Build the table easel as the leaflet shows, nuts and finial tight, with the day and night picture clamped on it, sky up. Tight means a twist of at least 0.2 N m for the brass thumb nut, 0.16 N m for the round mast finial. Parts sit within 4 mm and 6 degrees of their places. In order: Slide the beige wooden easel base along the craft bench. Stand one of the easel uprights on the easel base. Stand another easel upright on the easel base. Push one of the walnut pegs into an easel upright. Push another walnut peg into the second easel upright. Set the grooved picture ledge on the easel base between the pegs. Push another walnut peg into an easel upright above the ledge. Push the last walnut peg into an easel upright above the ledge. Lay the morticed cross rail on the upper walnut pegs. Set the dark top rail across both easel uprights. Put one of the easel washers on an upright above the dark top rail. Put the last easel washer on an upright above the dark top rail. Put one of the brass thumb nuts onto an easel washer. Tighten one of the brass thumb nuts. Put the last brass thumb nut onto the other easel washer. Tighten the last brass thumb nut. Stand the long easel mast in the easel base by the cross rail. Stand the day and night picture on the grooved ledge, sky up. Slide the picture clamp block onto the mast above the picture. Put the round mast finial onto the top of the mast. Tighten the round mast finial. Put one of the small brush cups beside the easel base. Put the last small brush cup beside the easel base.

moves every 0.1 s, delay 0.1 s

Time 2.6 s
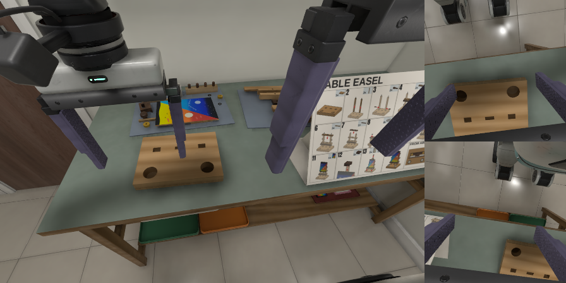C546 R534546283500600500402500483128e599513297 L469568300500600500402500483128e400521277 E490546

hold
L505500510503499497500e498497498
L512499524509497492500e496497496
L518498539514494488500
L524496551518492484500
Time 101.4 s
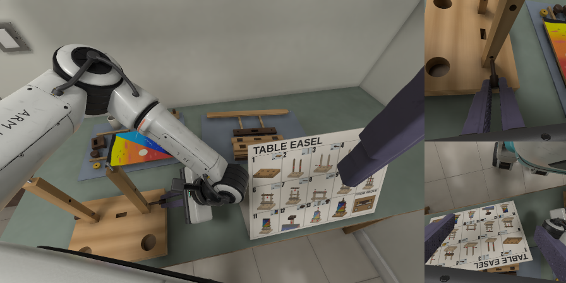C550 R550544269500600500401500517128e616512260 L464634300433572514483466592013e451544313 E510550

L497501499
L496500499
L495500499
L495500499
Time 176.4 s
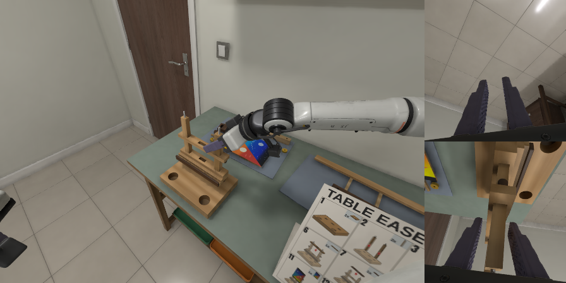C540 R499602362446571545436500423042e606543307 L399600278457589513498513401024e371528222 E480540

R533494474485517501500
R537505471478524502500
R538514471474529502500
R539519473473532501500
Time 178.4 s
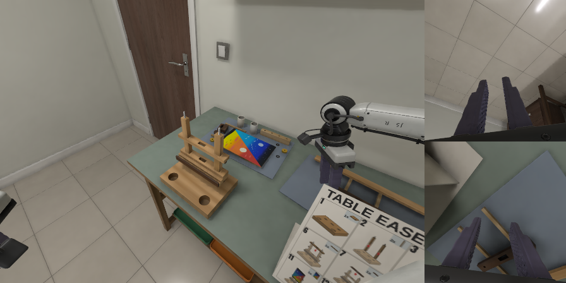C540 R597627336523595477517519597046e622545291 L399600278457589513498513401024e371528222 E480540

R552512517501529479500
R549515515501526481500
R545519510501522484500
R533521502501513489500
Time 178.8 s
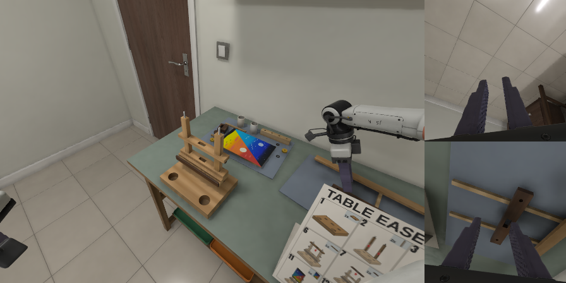C540 R620633343536586463562508578046e614547300 L399600278457589513498513401024e371528222 E480540

R519520496501505495500
R508512496
hold
hold
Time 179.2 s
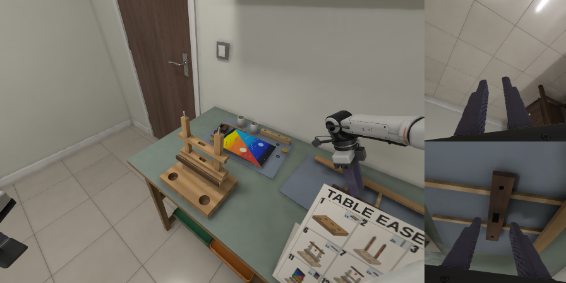C540 R630640342539582458572501569046e610551303 L399600278457589513498513401024e371528222 E480540

R500500501
R501502500
R504508497
R507515494500499500500
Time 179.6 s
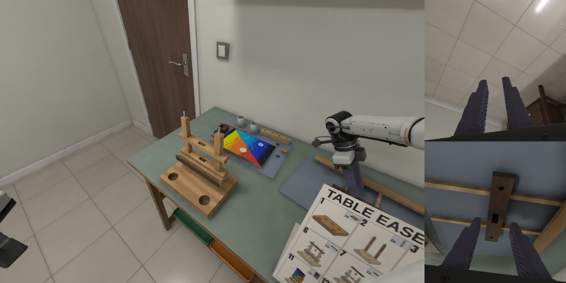C540 R630640342540582459572500570046e611551303 L399600278457589513498513401024e371528222 E480540

R508518492
R508517492
R507514493
R506512494
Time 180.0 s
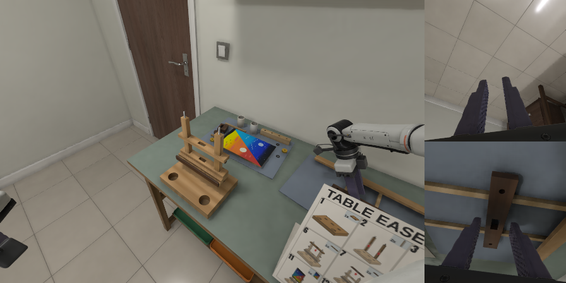C540 R633647339540582459571500570046e611554302 L399600278457589513498513401024e371528222 E480540

R503507496
R501502499
hold
R500500500500500499460
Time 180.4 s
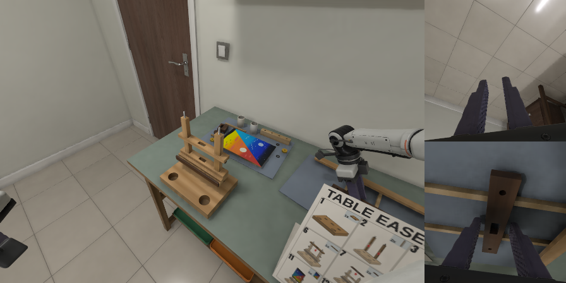C540 R635651337540582459571500570046e611555302 L399600278457589513498513401024e371528222 E480540

R499500500500500499460
R499500500500500500460
R500500500500500500460
hold
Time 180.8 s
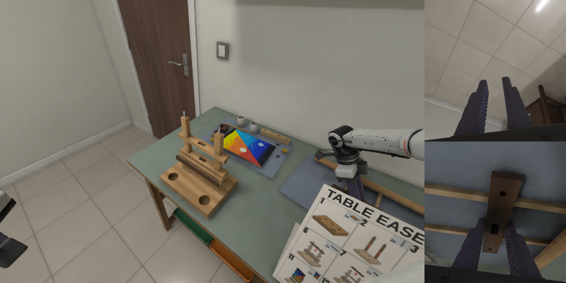C540 R635651337541582459571500570032e611555302 L399600278457589513498513401024e371528222 E480540

hold
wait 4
R500489500
R500477500
R499467502501499501500
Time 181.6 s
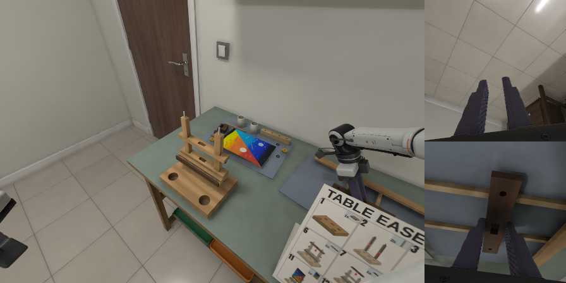C540 R635647337541582459571500570031e612554301 L399600278457589513498513401024e371528222 E480540

R495462504500497503500
R483464514498488508500
R471470525498479513500
R463475531498474517500
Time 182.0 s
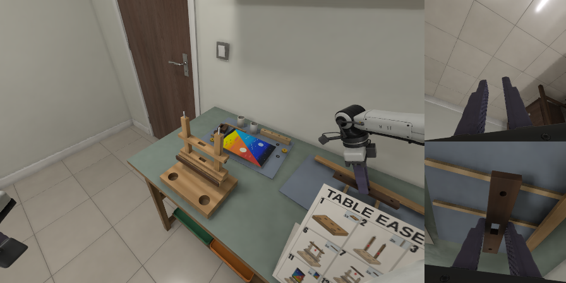C540 R629632342538585464561506579031e617548297 L399600278457589513498513401024e371528222 E480540

R459479533498471519500e492490511
R457480531498470518500e489490511
R455479529499469517500e490491509
R453479526500468517500
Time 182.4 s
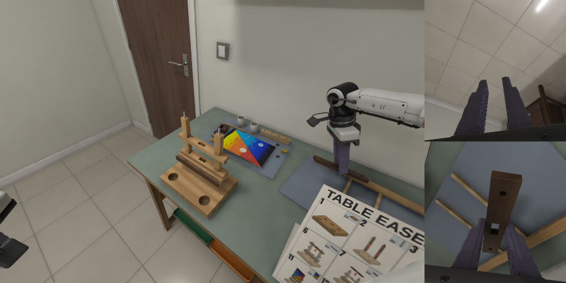C540 R611623355527593476517520596031e614544300 L399601278457589513498513401024e371528222 E480540

R452478522502468516500
R451478518503468515500
R450478515504468514500
R449478514505468512500
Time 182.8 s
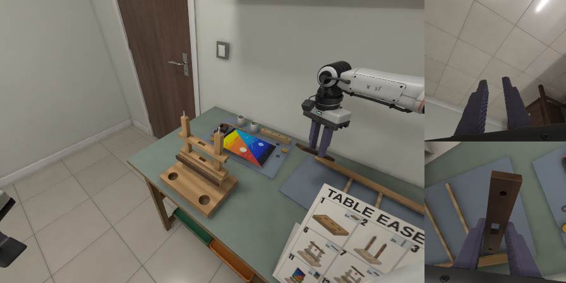C540 R590612365513599489465515593031e611541303 L399600278457589513498513401024e371528222 E480540

R448478512506467511500
R448478511507467510500
R448477512508467509500
R448477512509467508500
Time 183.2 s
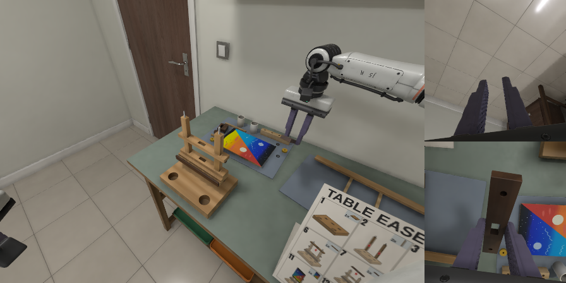C540 R567603370499600502423498564031e608539305 L399600278457589513498513401024e371528222 E480540

R448477512510467508500e490493507
R448477510511468506500e489491507
R448477508513468505500
R447477505514469504500
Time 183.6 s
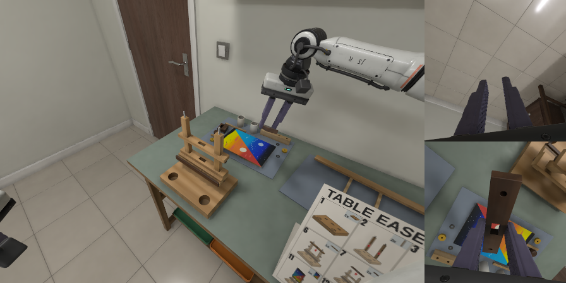C540 R544593375485598514403483517031e603536309 L399600278457589513498513401024e371528222 E480540

R446477501515470503500
R446478498515470502500
R446478495516471501500
R446478493517472501500
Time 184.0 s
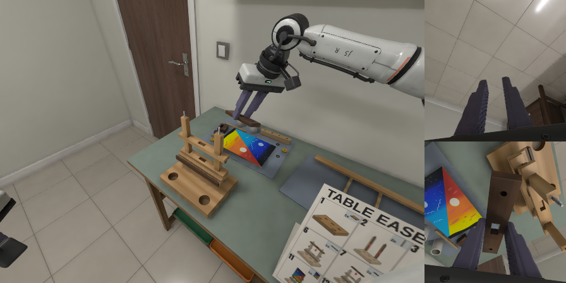C540 R520582375472593525407481468031e598534312 L399600278457589513498513401024e371528222 E480540

R445479490517473501500e485493507
R446482489517474500500e484493507
R451488490515476500500e484497507
R467502494510484500500
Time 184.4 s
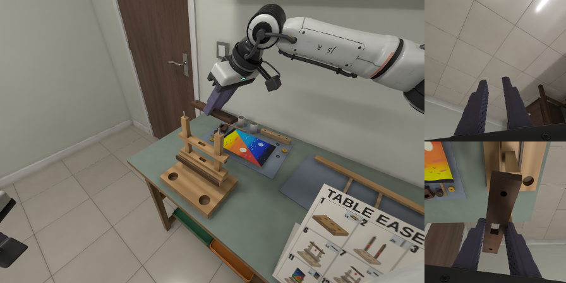C540 R496574371460585535429495430031e591531315 L399600278457589513498513401024e371528222 E480540

R485515497505493501500
R496513499502498501500
hold
R500500499
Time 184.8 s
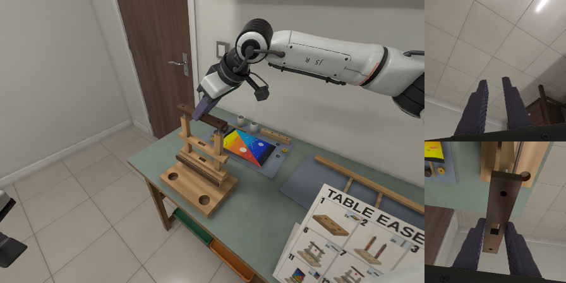C540 R490578369455582536437500422031e588533317 L399600278457589513498513401024e371528222 E480540

hold
hold
R501501500500499500500
R501501499
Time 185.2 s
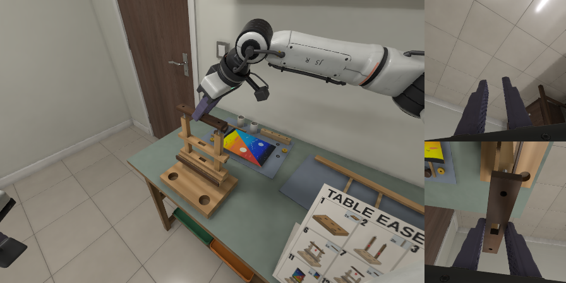C540 R490578369456582536437500422031e588533317 L399600278457589513498513401024e371528222 E480540

R500503499
R500504499
R500505500
R500506500
